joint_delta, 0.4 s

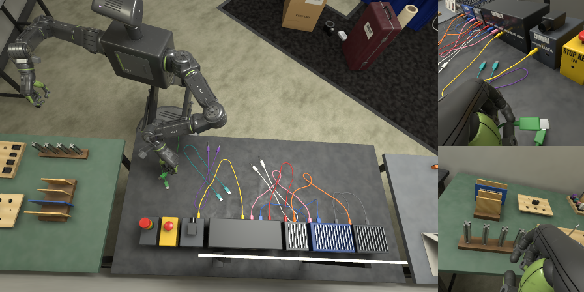R joints -47 74 68 129 91 -69 38, 361 -348 230, 4 38 -93, 100 -7 1, 4, tips 17 33 106, 18 61 108, 6 44 74, -10 40 66, -21 39 59. L joints 96 48 -111 116 53 -99 163, 487 288 101, 38 -4 -92, -8 -100 1, 0, tips 13 -39 106, 19 -50 108, 7 -45 63, -10 -43 56, -22 -41 51. Torso joints 407. Base. Camera 779 559 1258, -40 -6 -92, -28 96 6

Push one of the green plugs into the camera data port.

R501501501499501499500500t500500500i500500500m500500500r500500500l500500500 L440466494277528542526500t505491495i502508494r500500501l500500500 B500500500
